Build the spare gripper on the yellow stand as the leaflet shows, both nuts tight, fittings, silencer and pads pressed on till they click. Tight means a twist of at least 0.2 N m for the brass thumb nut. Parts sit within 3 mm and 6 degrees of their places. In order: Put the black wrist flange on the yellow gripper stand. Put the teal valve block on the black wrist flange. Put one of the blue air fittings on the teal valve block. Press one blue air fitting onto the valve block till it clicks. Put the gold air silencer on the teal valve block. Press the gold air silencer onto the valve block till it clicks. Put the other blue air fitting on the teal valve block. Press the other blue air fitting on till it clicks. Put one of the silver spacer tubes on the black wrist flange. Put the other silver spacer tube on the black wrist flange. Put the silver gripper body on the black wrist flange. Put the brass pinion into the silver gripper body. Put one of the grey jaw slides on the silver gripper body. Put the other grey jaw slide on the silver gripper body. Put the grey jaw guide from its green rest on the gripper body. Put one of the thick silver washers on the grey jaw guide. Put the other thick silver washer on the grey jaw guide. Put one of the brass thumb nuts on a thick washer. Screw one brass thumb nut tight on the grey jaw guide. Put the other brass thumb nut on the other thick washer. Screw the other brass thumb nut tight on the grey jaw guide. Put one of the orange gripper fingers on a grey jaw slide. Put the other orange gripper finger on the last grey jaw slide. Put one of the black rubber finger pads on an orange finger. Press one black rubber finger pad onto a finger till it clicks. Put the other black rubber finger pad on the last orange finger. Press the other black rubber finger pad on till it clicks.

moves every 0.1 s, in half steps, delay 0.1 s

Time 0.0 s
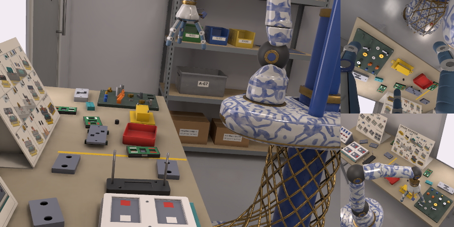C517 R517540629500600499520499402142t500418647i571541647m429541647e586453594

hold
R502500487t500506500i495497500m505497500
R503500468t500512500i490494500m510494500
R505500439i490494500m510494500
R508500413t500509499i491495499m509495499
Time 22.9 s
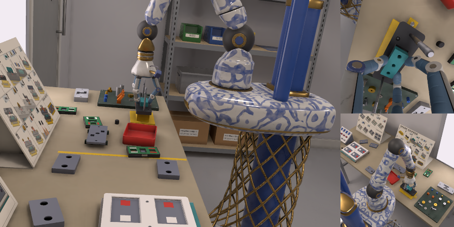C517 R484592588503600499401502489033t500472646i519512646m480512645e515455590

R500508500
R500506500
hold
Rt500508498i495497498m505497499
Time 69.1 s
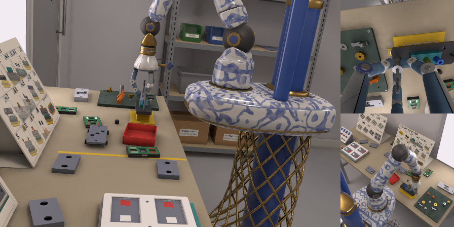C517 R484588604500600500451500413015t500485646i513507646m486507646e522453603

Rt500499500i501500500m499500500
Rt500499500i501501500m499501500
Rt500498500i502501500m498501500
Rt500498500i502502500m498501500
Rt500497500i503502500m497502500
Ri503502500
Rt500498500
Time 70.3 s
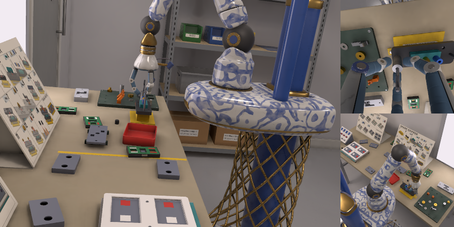C517 R484584604500600500451500413027t500479646i518511647m481510646e526451602

R497410508t500499500i501501500m499501500
R485416535
R471438563
R460468587
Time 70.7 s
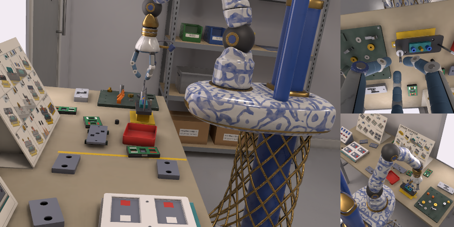C517 R480567611500600500451500413029t500478646i519511647m481511646e537446600

R455492597499502499500
R453502598e467530559
R453508598501502501500
R456520595501502501500
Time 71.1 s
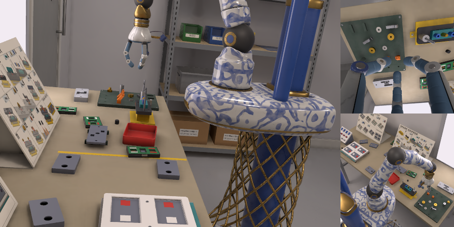C517 R470566632501600498450499413029t500478646i519511647m481511646e530452612

R456534592
R460552587
R461564580
R465572572
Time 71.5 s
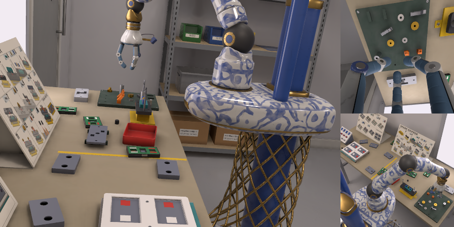C517 R462575649501600498450499414029t500478646i519511647m481511646e520465625

R469576565
R476560548
R485542532
R492520515
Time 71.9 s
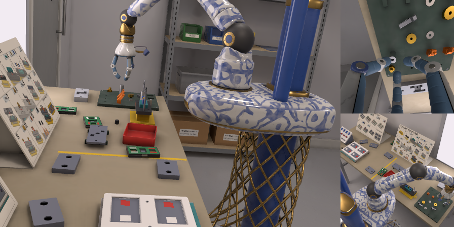C517 R456590662501600498450499414029t500478646i519511647m481511646e513477633

hold
hold
hold
R501514499
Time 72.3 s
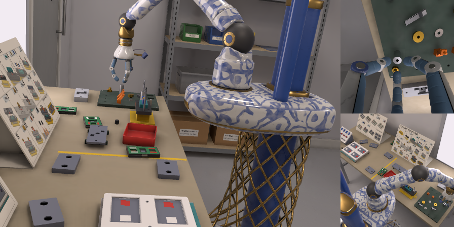C517 R455590663500600499450499414029t500478646i519511647m481511646e512477633

R501528499
R500532500
R500528500t500502500i498498500m502499500
R500520500t500504500i496497500m504498500
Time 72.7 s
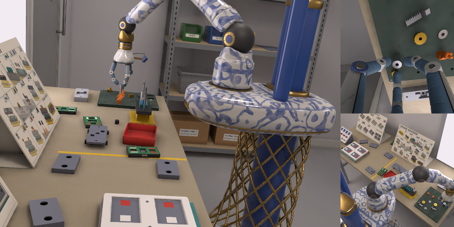C517 R456596663500600499450499414029t500478646i519511647m481511646e511481635

R500512500
Rt500504500i496498500m504498500
Rt500504500i495498500m504497500
R500500500t500504500i496498500m504497500
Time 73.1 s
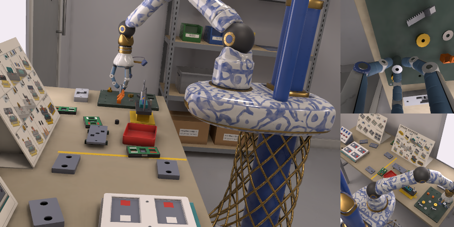C517 R456599662500600499450499414020t500482646i515509647m484509647e510482635

Rt500504500i495497500m504497500
R500498500t500502499i496498498m504498498
R500482500t500505497i492495495m508496495
R500460500i491495494m509495494
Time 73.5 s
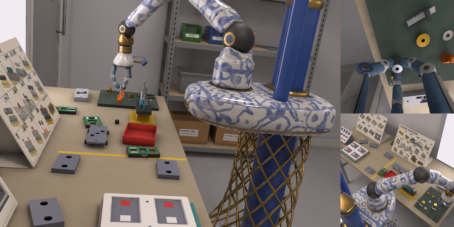C517 R456597663500600499450499414016t500484646i513508647m486508647e511481635

R500430500t500506497i492495495m508496495
R500408497
R502398493m507497497
R506398486
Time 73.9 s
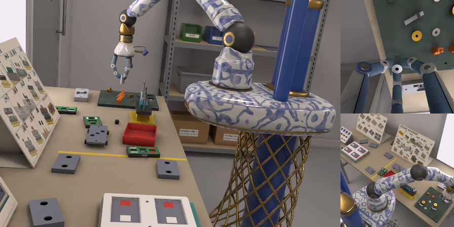C517 R455581662500600499450499414015t500484646i513507646m487507646e516471630

R515410465
R520428442
R527454419
R532478407
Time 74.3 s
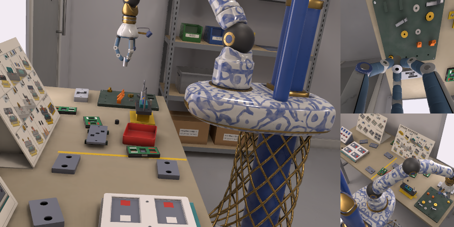C517 R460563650499600499450499414015t500484646i513507646m486508646e524459620

R533492401
R534498400497498497500
R534500400
R534502400
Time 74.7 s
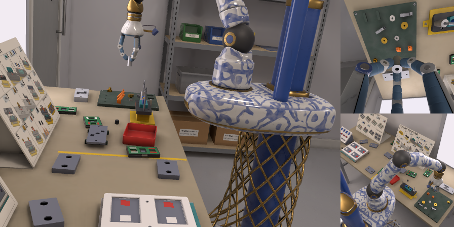C517 R467562631500600499450499413015t500484646i513507646m486508646e531451609

R536502399
R534500400
R534500400497498497500
R534500400
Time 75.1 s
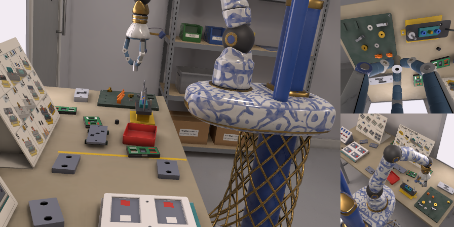C517 R475562609501600499450500413015t500484646i513507646m486508646e537446598

R534502400
R533504401
R533508401
R531512405
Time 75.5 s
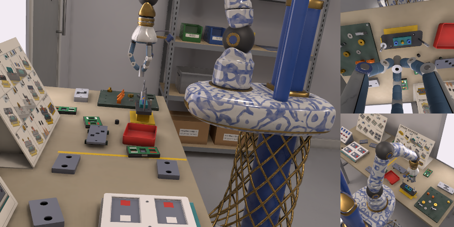C517 R483563584502600499451500413015t500484646i513507646m486508646e541444590

R524512428
R516508451
R508504476
R502502493
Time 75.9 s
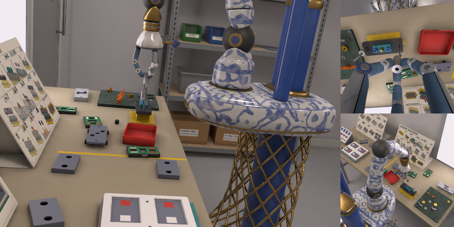C517 R487565573502600499451500413015t500484646i513507646m486508646e542444587

hold
hold
hold
hold
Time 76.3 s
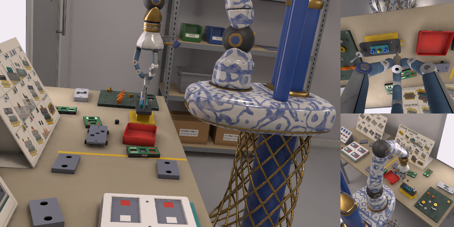C517 R487565573502600498451500413015t500484646i513507646m486508646e541444587

R500506500501498499500
R499514499506498497500
R499514499
R501510499
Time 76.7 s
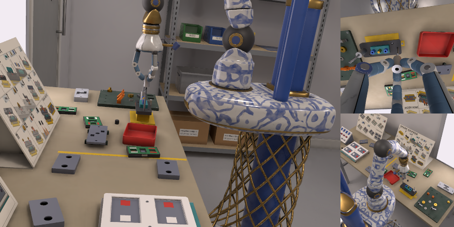C517 R487567573503600501452503412015t500484646i513507646m486508646e538444588

R503508500
R500506500
hold
hold
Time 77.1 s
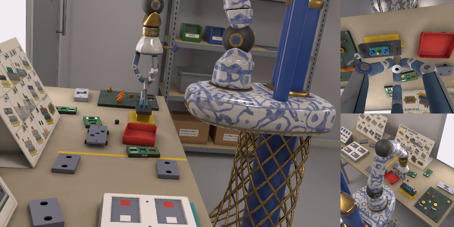C517 R487568573503600501452502412015t500484646i513507646m486508646e537445588

hold
R500518500
R500538500
R500552500
R500558500e443524514
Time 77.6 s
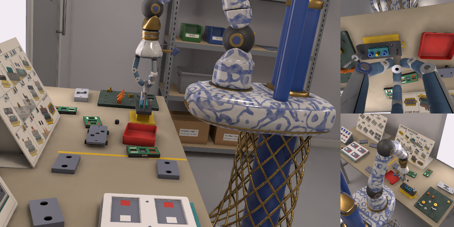C517 R487574573503600501452503412015t500484646i513507646m486508646e530447589

R500560500e441528509
R500556500500502500500e448528498
R501540499e463520495
R500520500500500500500e482510495
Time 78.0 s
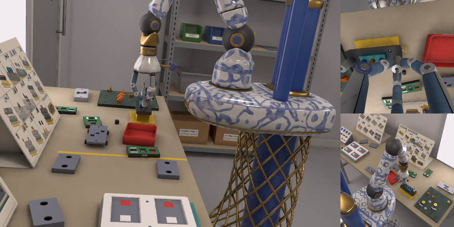C517 R488588573504600501451503413015t500484646i513507646m486508646e519453590

R501506501
hold
hold
Rt500505498i495497498m505497498
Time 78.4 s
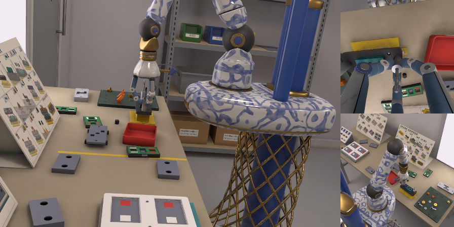C517 R488588573504600501451503413019t500482646i515508647m485508646e518453590

Rt500502499i498499499m502499499
Rt500499500i501500500m499500500
Rt500498500i501501500m499501500
Rt500498500i502501500m498501500
Rt500497500i502501500m498501500
Ri502501500m498502500
Ri503502500m498502500
Rt500499500
Rt500499500
R500496500m499500500
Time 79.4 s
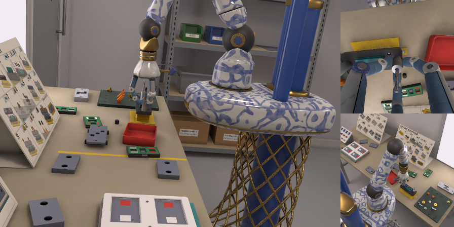C517 R488588573504600501451503413025t500480646i518510647m482510646e518453590

R500480500m499500500
R500460500
R500430503
R494412508500504500500t500496500i503502500m497502500
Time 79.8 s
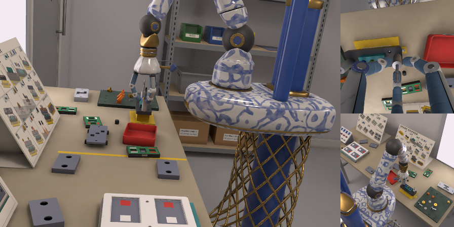C517 R487579573504600501451503413026t500479646i518511647m482510646e527449590

R470428529500514500500t500491500i508504500m492505500
R442454552500526500500t500486500i512507500m488507500
R424478568500534500500t500483500i515509500m485509500
R419494572500536500500t500482500i516510500m484509500
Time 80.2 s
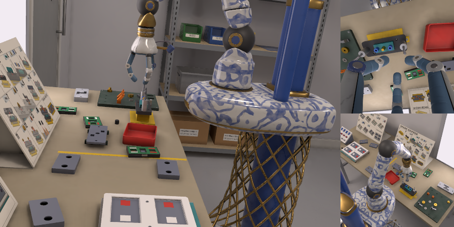C517 R479568581503600500440502420046t500468646i526515647m473515646e531447593

R419500572501538501500t500482500i517510500m483510500
R419500572501538504500t500485500i514508500m486508500
R419500572501536504500
R421500573500536503500
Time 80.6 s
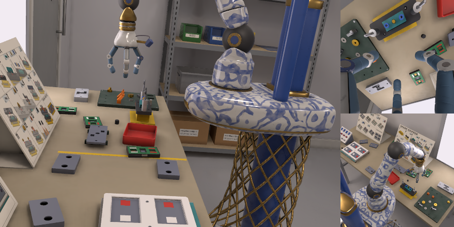C517 R461568596503600499420502440088t500448646i544526647m455526647e520454600

R419502572500538503500i502501500
R421502571503536503500
R421510571503534503500
R422522569500530503500
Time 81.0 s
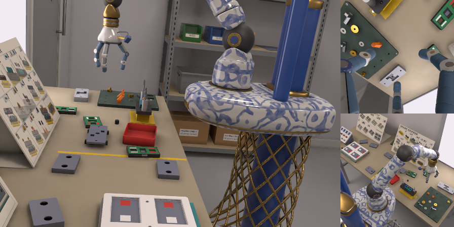C517 R443568612502600499407501464093t500445646i547527647m453527647e509463606

R427538565500524503500
R431554561503516503500
R436568554503508503500
R443578548
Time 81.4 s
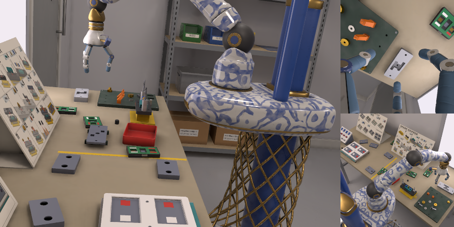C517 R425580628502600498402501480093t500445646i547527647m453527647e496481612

R446582545501502501500
R449578542
R463564533
R476544521
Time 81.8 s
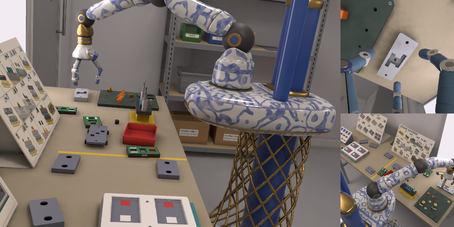C517 R416595636502600498402502481093t500445646i547527647m453527647e487503616

R487522509
R494508503
hold
hold
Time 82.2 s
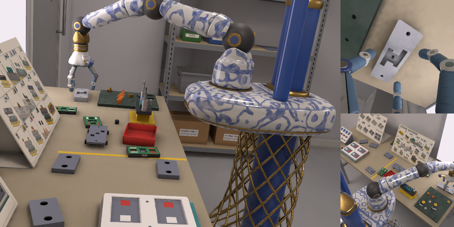C517 R413599638501600499402501481093t500445646i547527647m453527647e486507617

R500512500500500503500
R500526500
R500532500
R499530499t500503500i498499500m503499500
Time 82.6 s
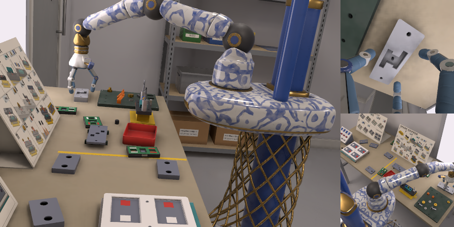C517 R414603638500600499402500481093t500445646i547527647m453527647e485509617

R499520499t500509500i493496500m507496500
R500512500t500512500i490494500m511494500
Rt500512500i490494500m510494500
Rt500503500i490494500m510494500
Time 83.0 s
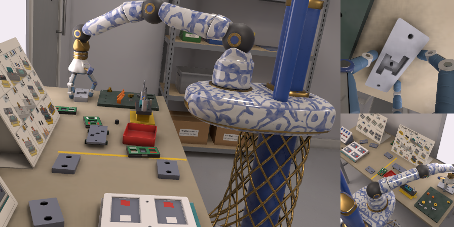C517 R413607638500600499402500481075t500454647i539523647m461523647e485512617

Rt500503499i497497499m503497499
Rt500510498i491493497m509493497
R500498500t500518496i486489495m514489495
R500480500
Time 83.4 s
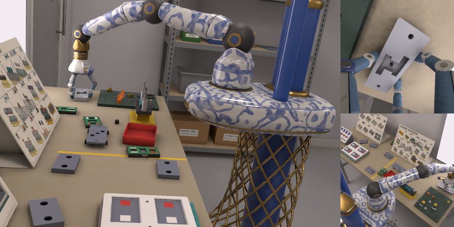C517 R413607638500600499402500481069t500454646i534522646m466522646e485512617

R500456500t500522496i487487496m513487496
R501422501i491487497m509487497
R503396500t500520496i493487497m508486497
R504388496i494486497m507486497
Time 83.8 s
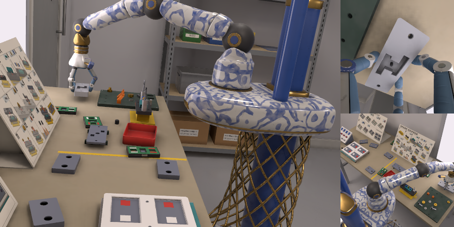C517 R413595638500600499402499481062t500454647i529521645m471521645e487501616

R507388493
R527398482i494485497m506485497e533422495
R547414466501502499500e547404490
R568442450i495485497m505484497e555400480
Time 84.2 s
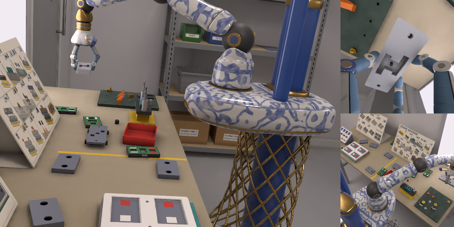C517 R417572635499600499402499481062t500454647i529520645m471520645e495484614

R581468441500502497500e560406474
R589486437497504497500i496485497m504484497e558418469
R587494436e556430469
R589498434500502497500i497485497m503484496
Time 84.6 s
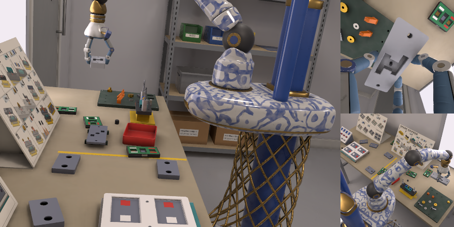C517 R438567620499600499401499484062t500453647i529519645m471519646e508464608

R589498434500504497500
R590498433
R589498434499502496500
R587498436499502496500
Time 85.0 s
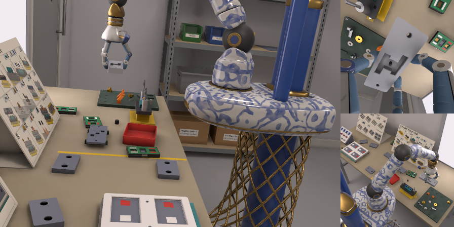C517 R458567606500600500401500486062t500452647i530518645m471518645e521453600

R587500436499502499500i498486497m503486497
R589506434499502499500
R583510440i487491495m513491495
R565510453
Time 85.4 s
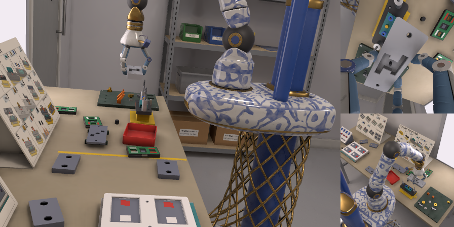C517 R475568594500600500401500487062t500452647i530518645m471518645e533446592

R544508469
R521504484i492490497m509487496
hold
Ri494488497m506487497
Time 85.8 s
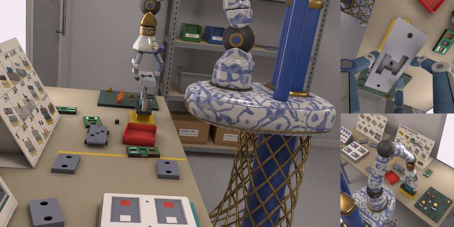C517 R483570588501600500401500487058t500454647i525520645m475520644e536445590

R500496500499502499500
Ri495487497m505486497
hold
R500498500
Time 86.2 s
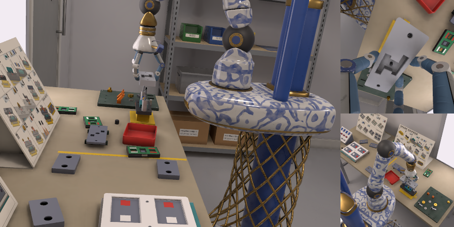C517 R483569588501600499401501488058t500453647i525520645m475520645e536445590

R499504501
R497510500499500501500
R497510500i496486497m505486497
R500508500
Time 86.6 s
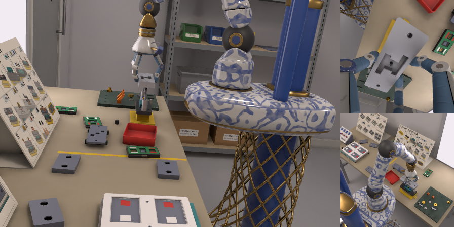C517 R482572588500600498401500488058t500453647i525519645m475520645e534446591

R500506500
R500504500i497486497m504485497
hold
hold
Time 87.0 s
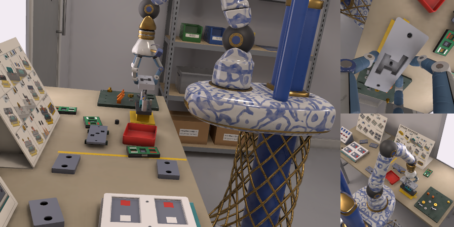C517 R482573588500600498401500488058t500453647i525519645m475519645e533446591

hold
R500508500
R500518500i498486498m503485497
R500524500
R500526500
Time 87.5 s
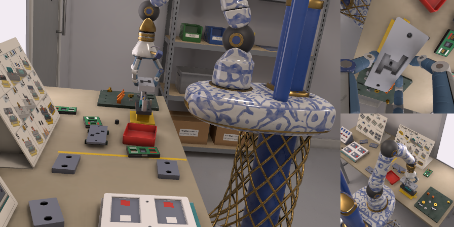C517 R482576588500600498401500488058t500453647i526519645m475519645e529448592

R500526500
R500524500
R500518500i499486497m502485496
R500508500
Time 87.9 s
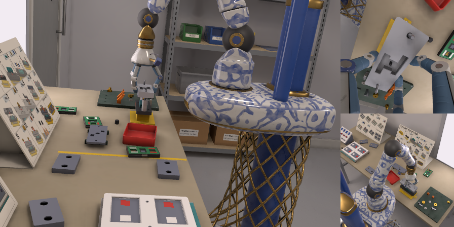C517 R482582588501600498401500488058t500453647i525519645m475519645e524450593

R500502500
Ri499486497m501485497
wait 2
R500502500t500512498i498495499m502495499
Rt500501500i499500500m501500500
Rt500499500i501500500m499500500
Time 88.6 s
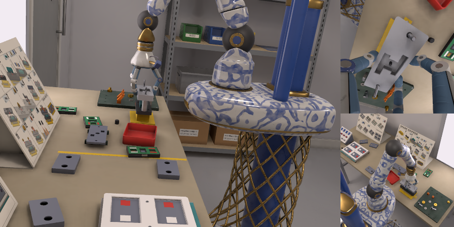C517 R482583588501600499401500488059t500451647i525519645m475520644e524450593

R500500500t500498500i502500500m498500500
Rt500498500i503500500m497500500
Rt500498500i504501500m496501500
Rt500492500i515506501m485506502
Rt500491500i522509501m477509502
Rt500494500i517507501m483506502
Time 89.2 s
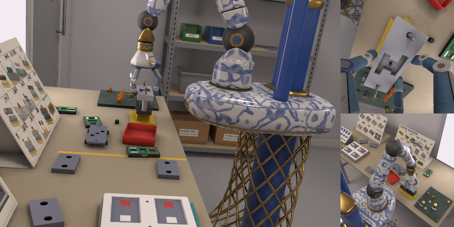C517 R482583588501600498401500488075t500445647i534523646m466523646e524451593

Rt500499500i509503500m491503500
Rt500503500i502500500
Rt500504500
R500490500t500504500
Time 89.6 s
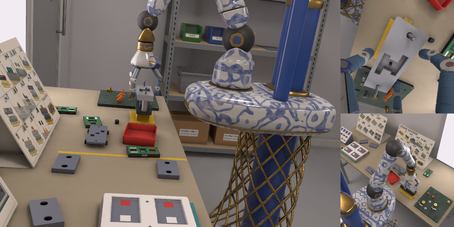C517 R482583588501600498401500488094t500443647i547527647m453528646e524450593

R500470500
R495450512t500505500i495497500m505497500
R485434535500502500500t500510500i490494500m510494500
R471442558t500511500i490494500m511493500
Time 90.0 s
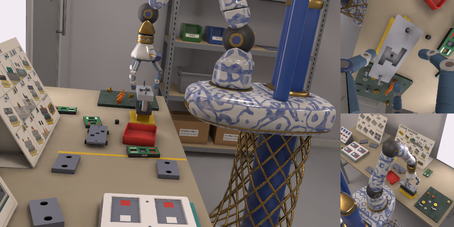C517 R479571593500600498401500489080t500452647i541524647m459524646e532447593

R459470580501500499500t500511500i490494500m510494500
R452494594t500512500i490494500m510494500
R450500598t500512500i490494500m510494500
R452500596t500512500i489494500m510494500
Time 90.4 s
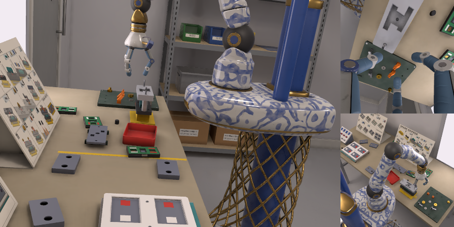C517 R470569610501600498401501489056t500464647i531518647m469518646e528450600

R452500596501502501500t500512500i489494500m510494500e469528549
R449502596t500512500i489494500m510494500e469532552
R452504596t500511500i490494500m510494500
R452512594t500505498i494497498m505497498
